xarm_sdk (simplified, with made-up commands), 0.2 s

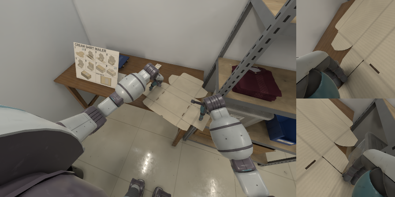R 610 -207 27, -15 -9 -98, 97 -22 -13, 72, tips 22 11 153, 29 102 155, 6 105 154. L 746 193 28, -1 27 -96, -90 41 12, 74, tips 22 -11 154, 30 -105 154, 6 -105 155. Base. Camera 101 25 756, 56 20 -80, 33 -94 0
right.set_servo_cartesian([609.5, -206.6, 26.8, -172.5, 6.7, 77.9])
right.set_gripper_position(515)
right.move_thumb(21.6, 11.1, 152.9)
right.move_index(29.4, 102.2, 154.9)
right.move_middle(5.6, 105.0, 154.4)
left.set_servo_cartesian([746.3, 193.0, 28.4, 172.6, 14.0, -116.2])
left.set_gripper_position(527)
left.move_thumb(21.5, -10.9, 153.6)
left.move_index(29.5, -104.8, 154.3)
left.move_middle(5.9, -105.4, 154.9)
base.move(0.0, 0.0, 0.0)

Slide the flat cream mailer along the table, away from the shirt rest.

right.set_servo_cartesian([606.4, -207.2, 23.8, -172.1, 6.9, 80.0])
right.set_gripper_position(528)
right.move_thumb(21.5, 11.0, 152.9)
right.move_index(30.0, 104.9, 154.9)
right.move_middle(5.6, 105.5, 154.4)
left.set_servo_cartesian([732.3, 194.1, 24.5, 171.9, 14.0, -114.9])
left.set_gripper_position(523)
left.move_thumb(21.6, -10.8, 153.6)
left.move_index(31.0, -103.7, 154.5)
left.move_middle(6.0, -105.5, 154.9)
base.move(-0.1, 0.0, 0.0)
